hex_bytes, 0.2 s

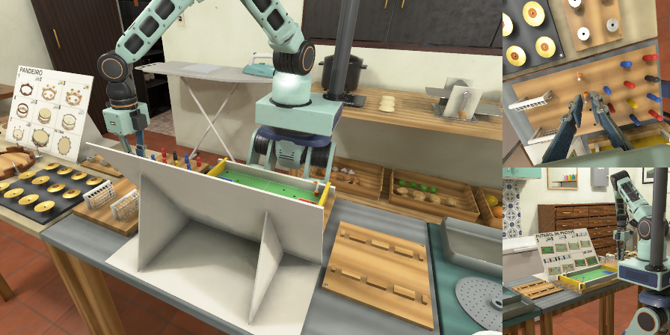R -320 406 689, 0 100 0, 43 0 90, 19. Base. Camera 1296, 1 50 86, 100 -1 0

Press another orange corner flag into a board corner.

800802808800800800DC3800800800
